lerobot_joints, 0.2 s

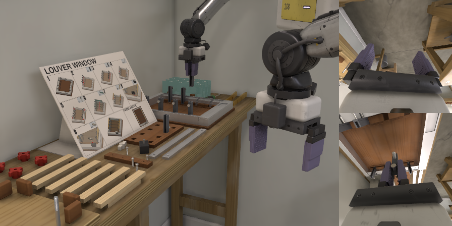R joints 12 99 -53 120 76 -51 -27, 282 -512 173, 0 0 -100, -83 55 0, 14. L joints 36 92 -70 136 65 -66 85, 267 403 198, 0 0 -100, -58 82 0, 94. Torso joints 586. Base. Camera 527 1003 453, -10 -95 -28, -99 10 0
{"right_j1.pos": 11.8, "right_j2.pos": 98.6, "right_j3.pos": -52.6, "right_j4.pos": 119.5, "right_j5.pos": 75.8, "right_j6.pos": -50.6, "right_j7.pos": -26.9, "right_grip.pos": 14, "left_j1.pos": 35.7, "left_j2.pos": 91.8, "left_j3.pos": -69.9, "left_j4.pos": 136.3, "left_j5.pos": 65.0, "left_j6.pos": -66.0, "left_j7.pos": 85.4, "left_grip.pos": 100, "t1.pos": 585.5, "forward.pos": 0.0, "left.pos": 0.0, "turn_left.pos": 0.0}

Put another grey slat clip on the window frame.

{"right_j1.pos": 10.3, "right_j2.pos": 103.7, "right_j3.pos": -56.9, "right_j4.pos": 115.5, "right_j5.pos": 82.2, "right_j6.pos": -42.7, "right_j7.pos": -35.9, "right_grip.pos": 9, "left_j1.pos": 35.7, "left_j2.pos": 91.8, "left_j3.pos": -69.9, "left_j4.pos": 136.3, "left_j5.pos": 65.0, "left_j6.pos": -66.0, "left_j7.pos": 85.4, "left_grip.pos": 100, "t1.pos": 585.5, "forward.pos": 0.1, "left.pos": 0.1, "turn_left.pos": 0.0}
